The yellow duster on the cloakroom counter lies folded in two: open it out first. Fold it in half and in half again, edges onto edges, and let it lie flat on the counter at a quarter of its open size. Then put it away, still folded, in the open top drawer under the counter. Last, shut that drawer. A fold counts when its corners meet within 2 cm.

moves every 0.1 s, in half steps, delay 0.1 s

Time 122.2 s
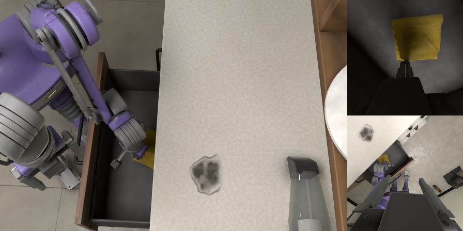C568 R449677294500600500426500433080e364641343 L472809338498600502586503449002e450666368

L490524505502500504500
L496528500
L500528498
L500518500
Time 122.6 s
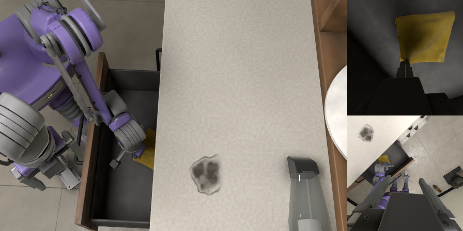C568 R449677294500600500426500433080e364641343 L470814340495600503586506449002e451669366

hold
hold
L500500500500500500518
L502498500498500500528
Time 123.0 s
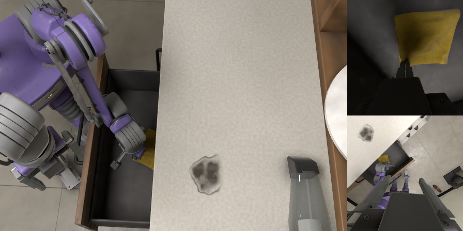C568 R449677294500600500426500433080e364641343 L470816340495600503586506449002e452671364

L502486502
L500472502500500500527
L500466502
L500466502500500500510
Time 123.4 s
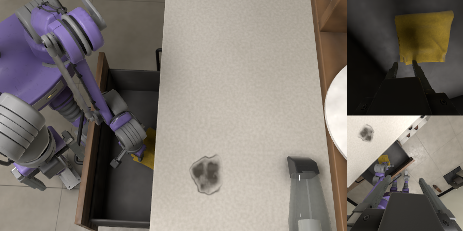C568 R449677294500600500426500433080e364641343 L470812340495600503586506449040e451669366

L502466502
L500470502
L500482502
hold
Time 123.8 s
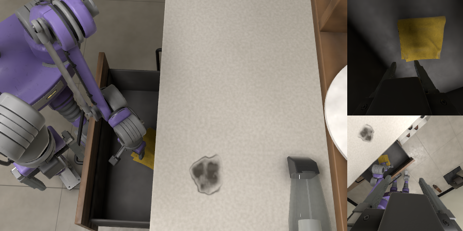C568 R449677294500600500426500433080e364641343 L470805340495600503586506449050e448662371

hold
hold
L505512491498500496487
L510524485497500494475
L512530483497500494500
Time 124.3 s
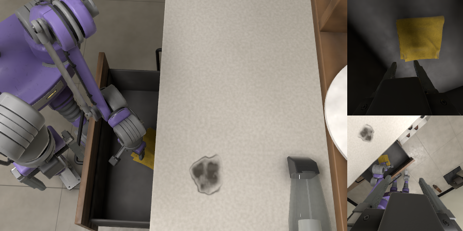C568 R449677294500600500426500433080e364641343 L471807339497600502586504449040e448663371

L510532485497500494487
L507534489
L504532496
L502520498500500498500
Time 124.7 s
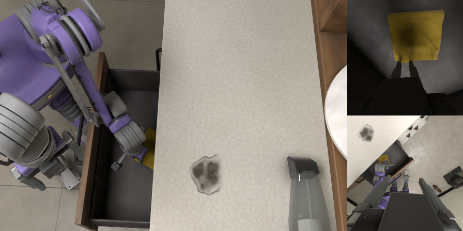C568 R449677294500600500426500433080e364641343 L473814336500600500586501449020e451669366

hold
hold
hold
L500506500
L498510498498500502500
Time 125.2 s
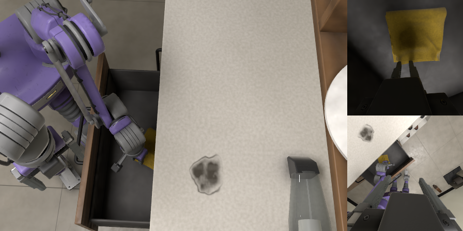C568 R449677294500600500426500433080e364641343 L473815336501600500586500449020e452671364

L498510498
L500508500
L500508500
hold
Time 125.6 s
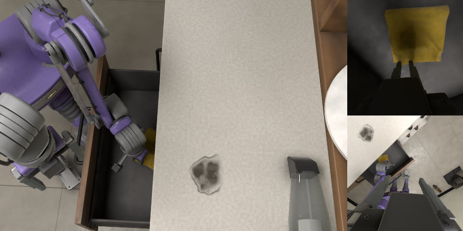C568 R449677294500600500426500433080e364641343 L473817336500600500586500449020e452672364

hold
L500508500500500500492
hold
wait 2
L502506498500500500495
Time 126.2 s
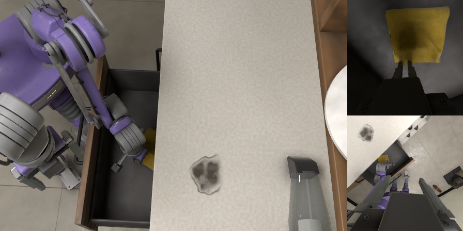C568 R449677294500600500426500433080e364641343 L473817336500600500586500449013e452672364

hold
hold
hold
L502508498498500500495
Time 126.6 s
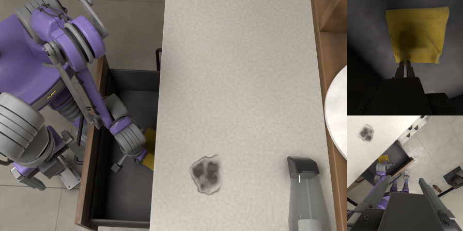C568 R449677294500600500426500433080e364641343 L473817336500600500586501449006e452672364

hold
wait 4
L504502498
L504492498
L502484500
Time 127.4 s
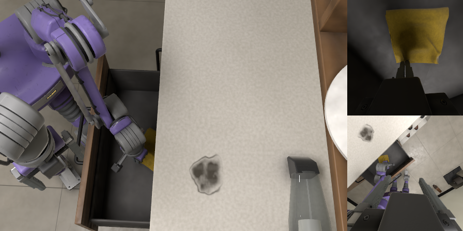C568 R449677294500600500426500433080e364641343 L473816336500600500586500449002e452672364

L500476502
L498480502
hold
hold
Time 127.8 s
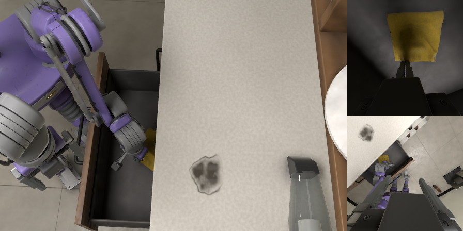C568 R449677294500600500426500433080e364641343 L473812336500600500586500449002e451668366

hold
L498506502502500500500
L496512504502500502500
L498516504502500502500
